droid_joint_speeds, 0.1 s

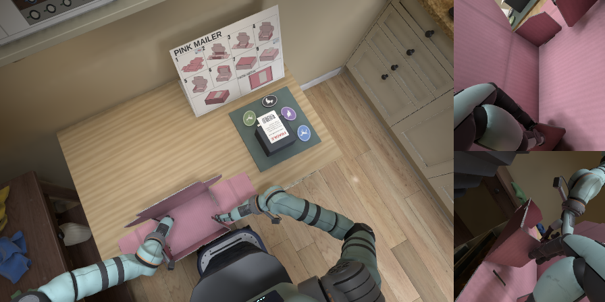R joints 2 38 -29 124 83 -64 -40, 305 -87 919, 26 29 -92, 1 95 30, 81, tips 13 -11 103, 18 87 105, 3 90 105. L joints 84 55 -120 126 20 -52 96, 371 134 918, 17 14 -98, -65 76 -1, 0, tips 12 -33 104, 14 -41 105, 5 -38 53. Torso joints 350. Base. Camera 262 -54 1940, 24 -12 -96, -45 -89 0

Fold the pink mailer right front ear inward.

[-0.05, -0.10, -0.07, 0.10, -0.19, -0.05, 0.13, 0.00, 0.000, 0.000, 0.000, 0.000, 0.000, 0.000, 0.000, 0.000, 0.000, 0.00, 0.00, 0.00, 0.00, 0.00, 0.00, 0.00, 1.00, 0.000, 0.000, 0.000, 0.000, 0.000, 0.000, 0.000, 0.000, 0.000, -0.001, 0.000, 0.000, 0.00]
